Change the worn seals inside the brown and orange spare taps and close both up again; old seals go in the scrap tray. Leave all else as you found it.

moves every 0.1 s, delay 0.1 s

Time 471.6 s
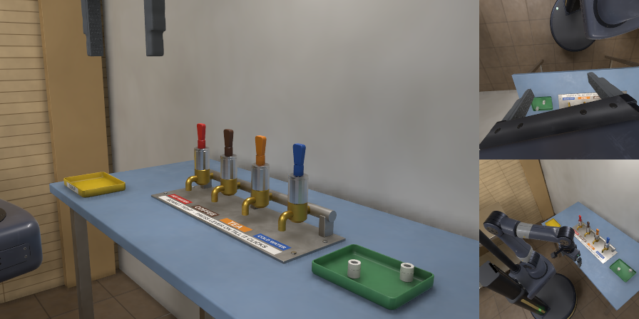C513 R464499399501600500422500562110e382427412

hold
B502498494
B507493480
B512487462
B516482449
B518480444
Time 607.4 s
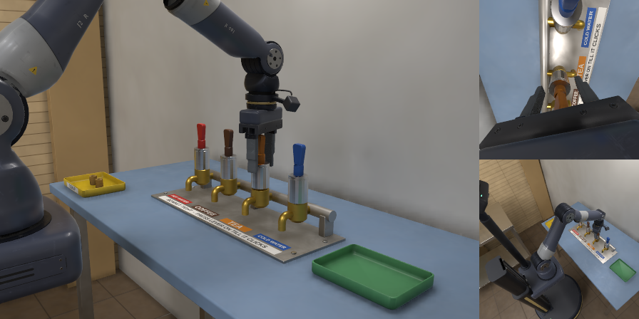C513 R513559491500600500469500405062e458452448

R500499499500443501460
R500499499500462501460
R500500499500486500460
R499499499500498500460
R499499499500500500460
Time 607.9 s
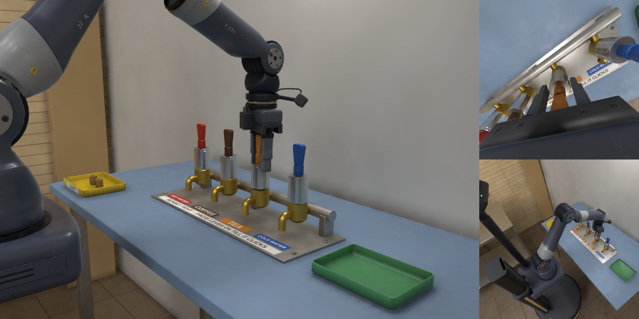C513 R513559491500600499535500406039e458452448

hold
R499499499501502500500
R499499499501520500500
R499499499500543499500
R499499500500556499500
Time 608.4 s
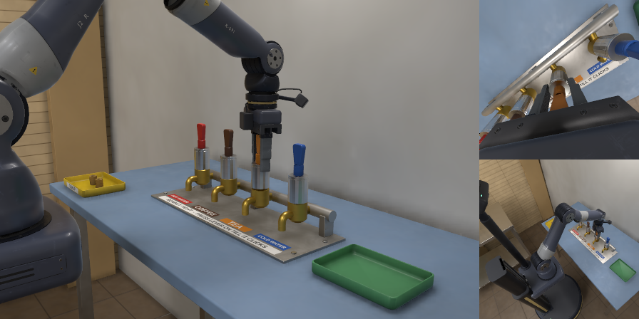C513 R513559491500600500514500401038e458452448

R499499500500558499500
R499499500500558499500
R499499500500559499500
R499499501500559499500
R499499501500559499500
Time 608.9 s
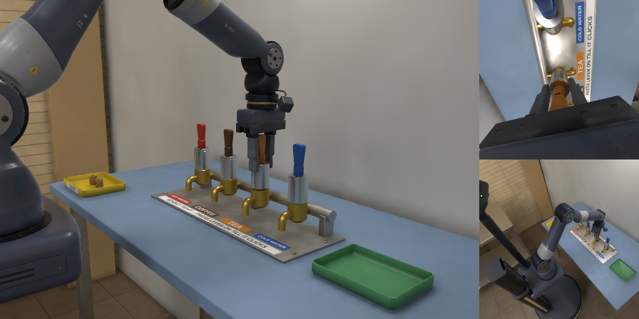C513 R513559490500600500418500442038e458452448

R500499501500558499500
R500499501500558499500
R500499501500558499500
R500499501500558499500
R501499501500559498500
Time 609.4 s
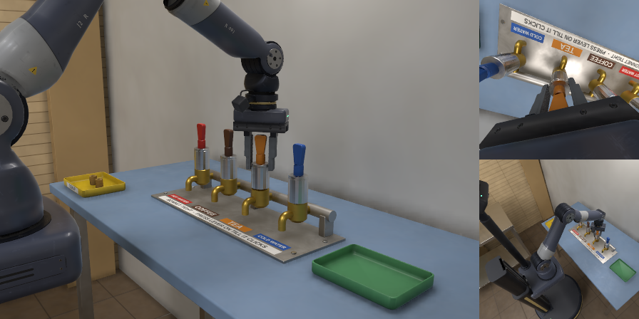C513 R512559490499600499412499547038e459452448

R501499501500559498500
R501499501500559498500
R501499501500558498500
R501499500499558498500
R501499500499559499500
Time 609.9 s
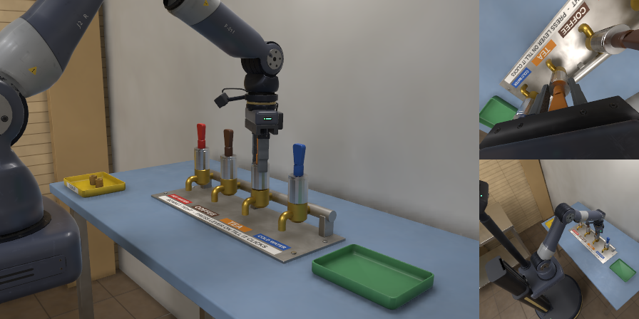C513 R512559491499600500503500600038e458452448

R501499500499558499500
R501499500499559499500
R501499499499559499500
R501499499499558499500
R501499499499558499500
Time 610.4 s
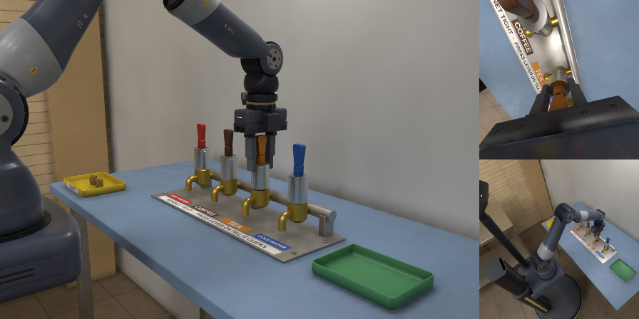C513 R513559491500600500595500532038e458452448

R501499499500558499500
R500499499500559499500
R500499499499556499500
R500499499499539499500
R500499499500515499500
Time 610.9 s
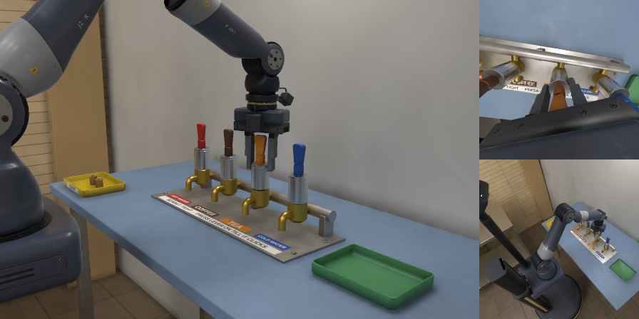C513 R513559491499600500581501442038e459452448

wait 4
R499498499
hold
hold
R499498499499500499514
R499498499499500499509
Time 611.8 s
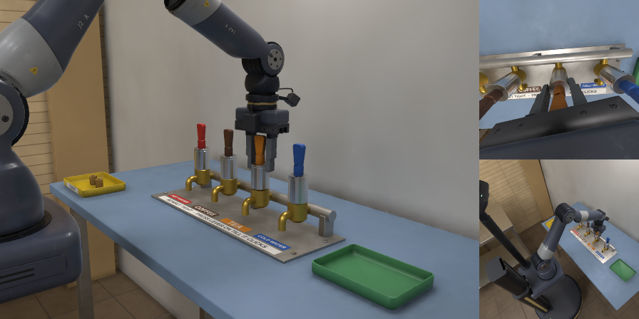C513 R513559491500600500577500436039e458452448

hold
R500499498500500500500
R500500499500491500510
R500500499500468500500
R499499499501449500500
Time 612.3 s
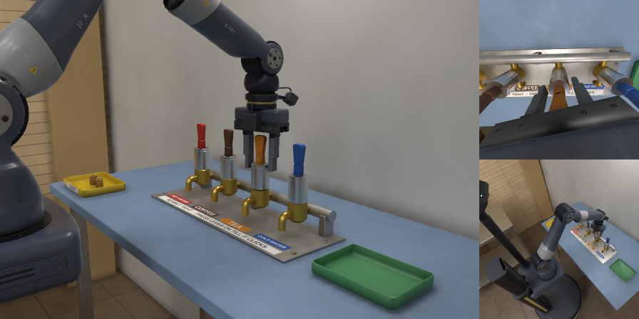C513 R513559491500600500589500455059e458452448

R499499499501443501500
R500499499500442501500
R500500499500442500500
R499499499500442500500
R499499499500442501500
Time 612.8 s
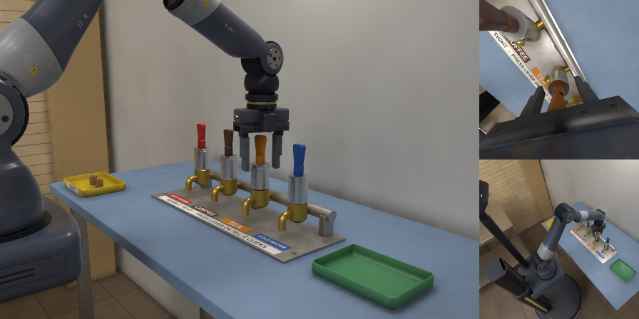C513 R513559491500600500581500559062e458452448

R500499499500442501500
R500499499501441501500
R500499499501442501500
R500499499500442500500
R499500499500442500500
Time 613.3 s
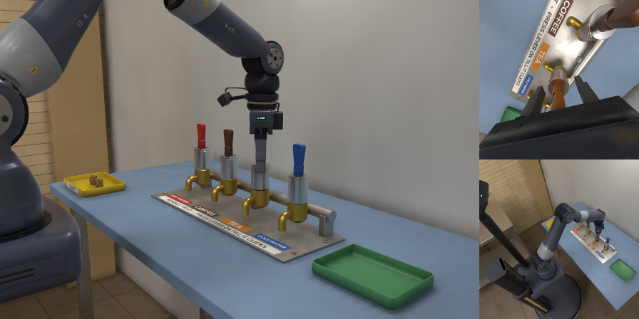C513 R513559491500600500483500599062e458452448

R499499499500442500500
R500499499500442501500
R499499499500442501500
R499500499500442501500
R500499499501443500500
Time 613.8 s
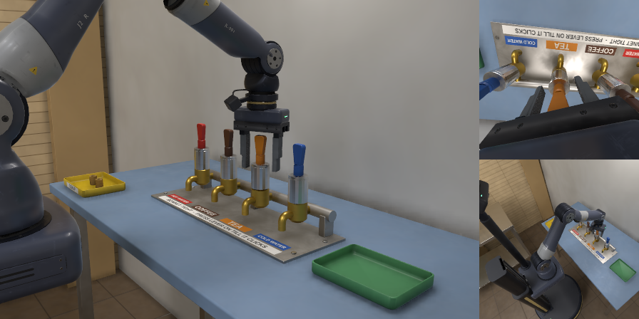C513 R513559491500600500404500529062e458452448

R500499499501443500500
R499499499500442500500
R499500499500442501500
R500499499500442501500
R500499499500443500500
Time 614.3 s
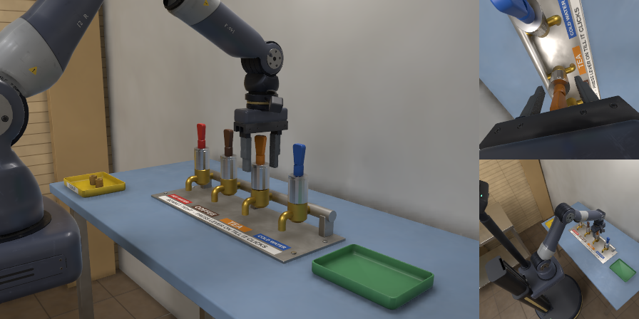C513 R513559491500600500431499428062e458452448

R499499500501442500500
R499499499501442500500
R500499499500442500500
R500499499500451500460
R499500499500474501460
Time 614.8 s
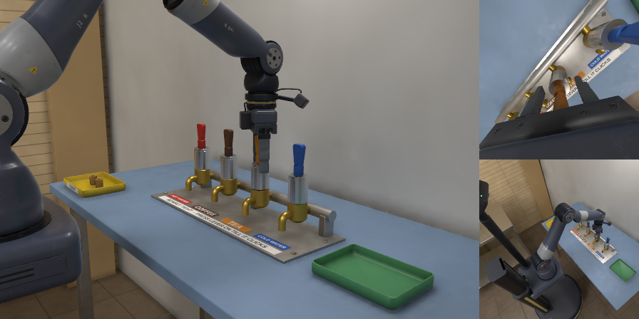C513 R513559491500600500529500404057e458452448

R499499499500493500460
R500499499500500500460
R500499499500501500461
hold
R500499499500509500500
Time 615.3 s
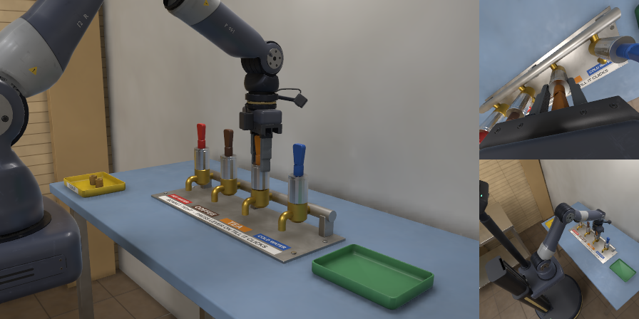C513 R513559491500600500535500406038e458452448

R500499499500532499500
R500499500500551499500
R500499500500557499500
R500499500500558499500
R500499500500558499500
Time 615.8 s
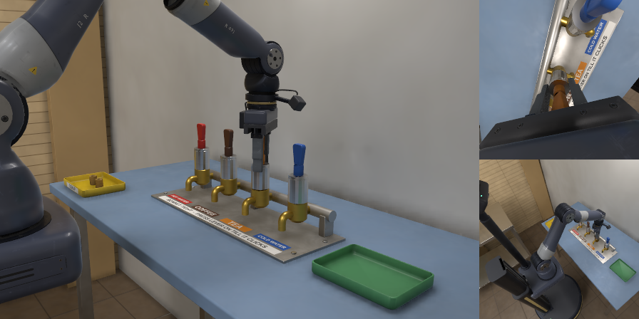C513 R513559491500600500450500413038e458452448

R500499500500558499500
R500499500499557499500
R500499500499558499500
R500499500500558499500
R500499500500558499500
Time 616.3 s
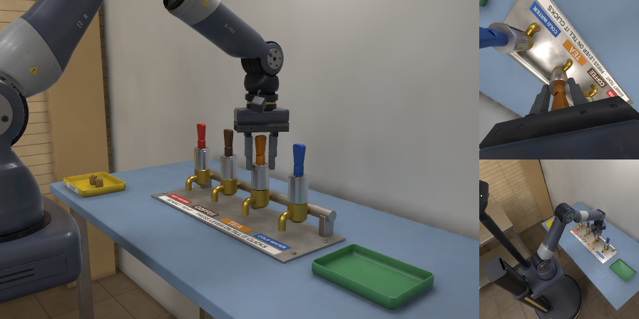C513 R513559490499600500400499506038e458452448

R500499500500558499500
R500499500500559499500
R500499500500558499500
R500499500499557498500
R500499500499557498500
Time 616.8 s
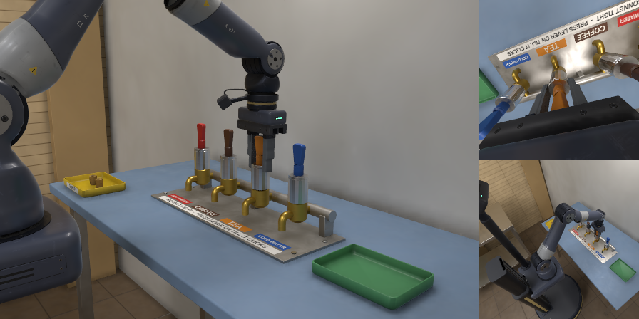C513 R513559491499600500460499591038e458452448

R500499500499559499500
R500499500499559499500
R500499500499557499500
R500499499499558499500
R500499499499559499500
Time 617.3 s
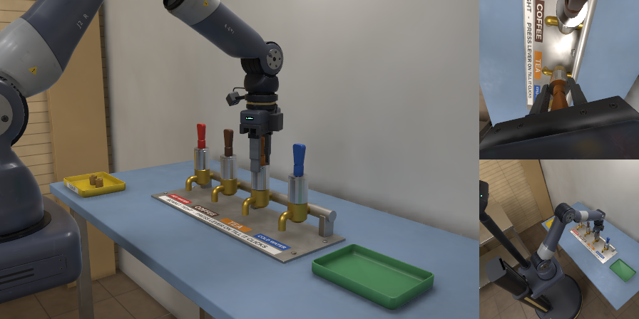C513 R513559491500600500565500576038e458452448

R500499499500557499500
R500499499500558499500
R500499499500558499500
R500499499500557499500
R500499499499558499500
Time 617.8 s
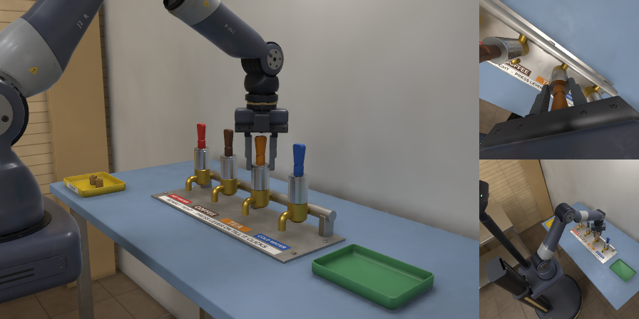C513 R513559491499600500597501477038e458452448

R500499499499549499500
R500499499500527499500
hold
hold
R500499499500500499515
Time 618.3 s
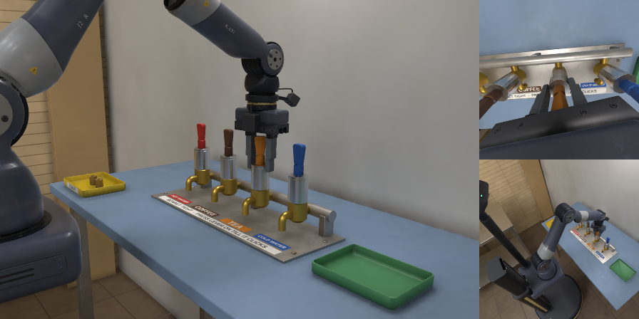C513 R513559491499600500577501436038e459452448

R500499499500500499509
hold
hold
R499499499500498500515
R499499499500480500500
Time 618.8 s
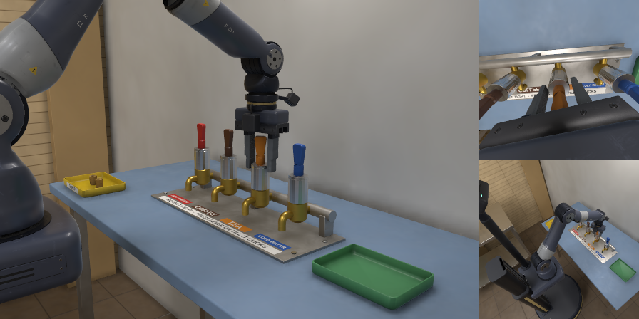C513 R513559491500600500578500437050e458452448

R500500499500457500500
R500500499500446500500
R499499499500443501500
R499499499500442501500
R500499500500443500500
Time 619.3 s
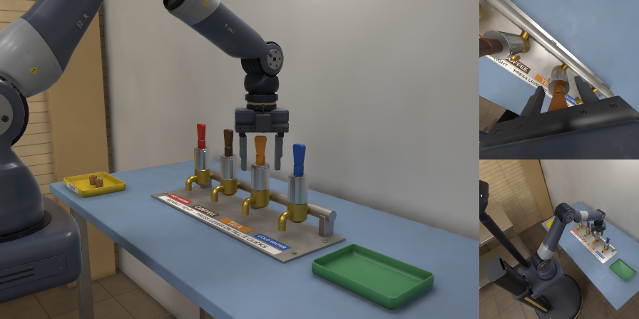C513 R513559491500600500596500528062e458452448

R500499500500443500500
R499499499500443501500
R499500499500442501500
R500499499501443501500
R500499499501443501500
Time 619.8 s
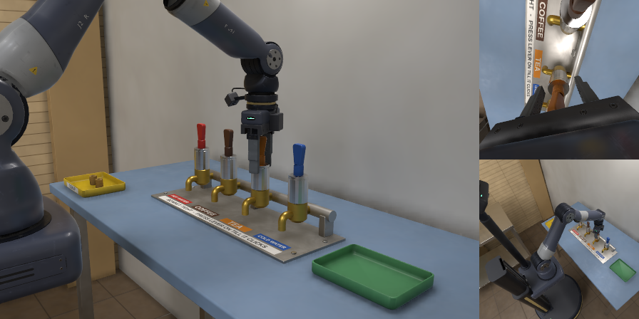C513 R513559491500600500520500598062e458452448

R500499499500445500460
R499499499500462500460
R499499499500485500460
R500500499500497500460
R500500499500500500460
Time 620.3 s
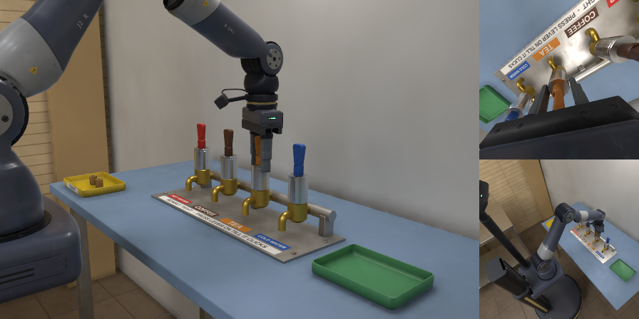C513 R513559491500600500464500593039e458452448

hold
R499500499500502500500
R499500499500517500500
R499500499500536500500
R499500499500546500500
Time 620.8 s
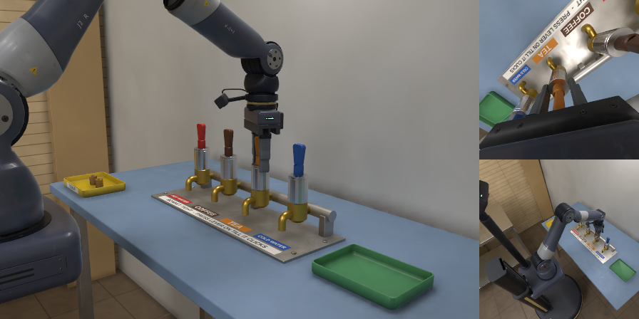C513 R513559491500600500491500600038e458452448

R499500500500547499500
R499500500500548499500
R500500500500548499500
R500500500500548500500
R500500500500548499500
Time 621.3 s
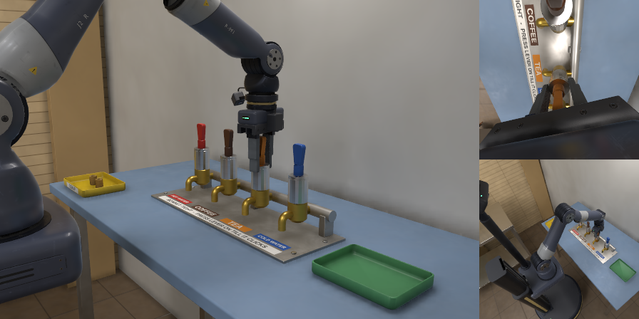C513 R513559490500600500573500568038e459452448

R500500500500548499500
R500500500500547499500
R500500500500541499500
R500500500500534499500
R500500500500527499500
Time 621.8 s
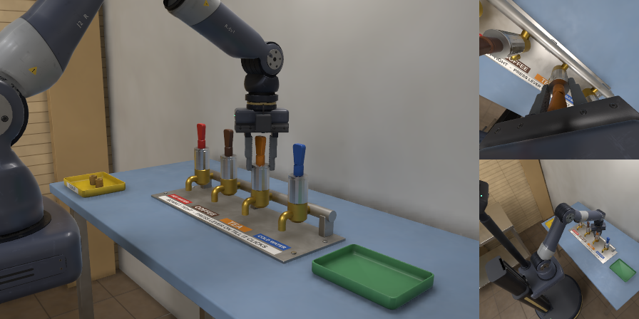C513 R513559490500600500600500495038e458452448

R500500500500520499500
R500500500500512500500
R500500499500506500500
hold
hold
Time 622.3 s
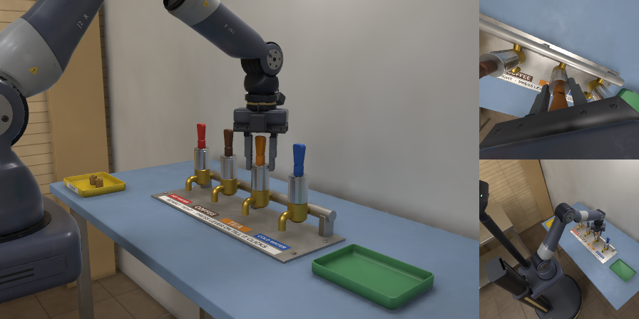C513 R513559491500600500597500478039e458452448

R500500499500502500517
hold
hold
hold
R499495499
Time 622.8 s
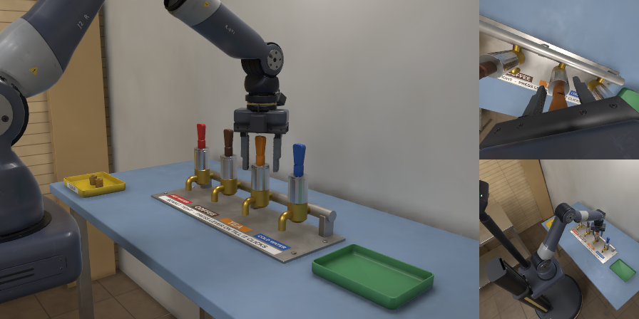C513 R513559491500600500597500476056e459452448

R499485499
R500473500
R500463500
R499459499
R499465498
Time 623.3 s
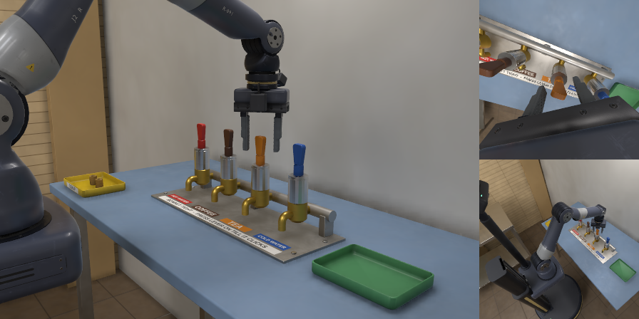C513 R513544491500600500597500476056e454447444

R496472496
R488476490
R478478482
R467481473
R461484469
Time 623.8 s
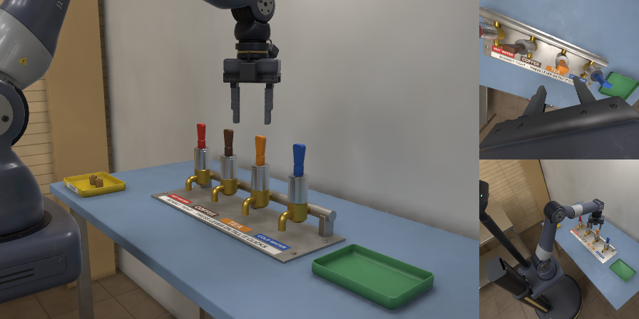C513 R504531484500600500597500476056e443438436

R460487469
R466491473
R475494479
R484496486
R492498493
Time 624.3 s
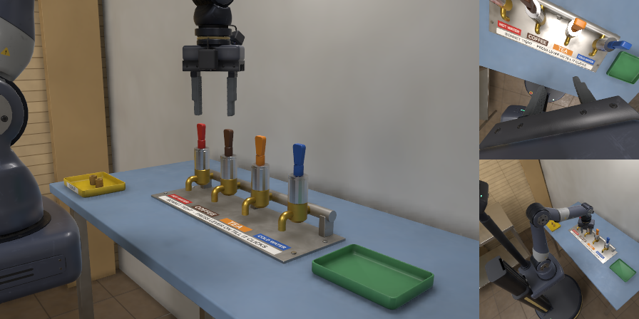C513 R488527471500600500597500476056e428430424

hold
hold
hold
hold
hold
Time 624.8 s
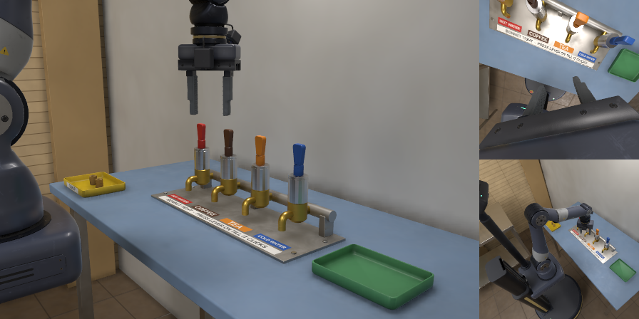C513 R487527471500600500597500476056e428430424

hold
hold
hold
hold
hold
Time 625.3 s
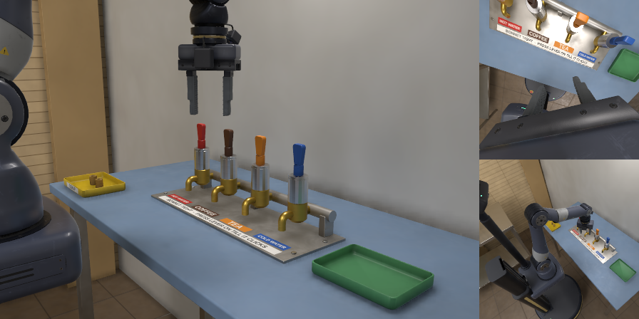C513 R487527471500600500597500476056e428430424

done
